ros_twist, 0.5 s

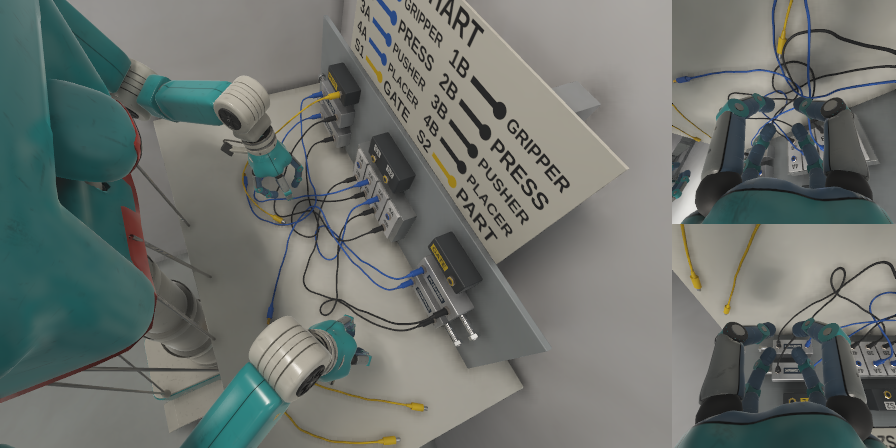R 334 -280 160, 44 1 -90, 63 71 31, 30, tips 0 -22 123, 22 0 123, 0 22 123, -22 0 123. L 349 66 150, 21 -20 -96, -4 98 -21, 33, tips 0 23 123, 23 0 123, 0 -23 123, -22 0 123. Base. Camera 237 -331 764, 26 40 -88, 91 -40 9

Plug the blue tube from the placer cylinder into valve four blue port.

right_twist: {linear: {x: 0.000, y: 0.000, z: 0.000}, angular: {x: 0.00, y: 0.00, z: 0.00}}
right_gripper: {position: 0.030}
right_thumb: {thumb_x: 0.000, thumb_y: 0.000, thumb_z: 0.000}
right_index: {index_x: 0.000, index_y: 0.000, index_z: 0.000}
right_middle: {middle_x: 0.000, middle_y: 0.000, middle_z: 0.000}
right_ring: {ring_x: 0.000, ring_y: 0.000, ring_z: 0.000}
left_twist: {linear: {x: -0.036, y: 0.022, z: -0.142}, angular: {x: 0.35, y: 0.32, z: -0.26}}
left_gripper: {position: 0.033}
left_thumb: {thumb_x: 0.000, thumb_y: 0.000, thumb_z: 0.000}
left_index: {index_x: 0.000, index_y: 0.000, index_z: 0.000}
left_middle: {middle_x: 0.000, middle_y: 0.000, middle_z: 0.000}
left_ring: {ring_x: 0.000, ring_y: 0.000, ring_z: 0.000}
cmd_vel: {linear: {x: 0.000, y: 0.000}, angular: {z: 0.000}}
